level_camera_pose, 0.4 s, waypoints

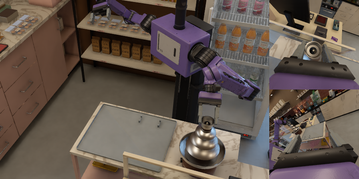R -211 938 1751, 0 23 -97, -94 32 8, 94. L 309 1004 966, -12 62 -77, -99 0 16, 57. Camera 1319, 0 65 76, 100 0 0
R447735688500523403406532508094 L577751491488562423401500516057

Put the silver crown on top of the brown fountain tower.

R447734688499523403406532508094 L577751491488562423401500516085
